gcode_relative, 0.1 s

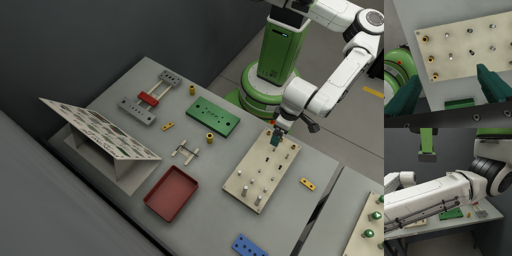R 600 305 154, 0 0 -100, 100 1 0, 94. Base. Camera 1155 396 993, -38 -37 -85, -62 79 -6

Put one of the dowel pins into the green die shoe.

G91 G1 X0.0 Y0.0 Z-1.0 A0.0 B0.0 C0.0 S54.0
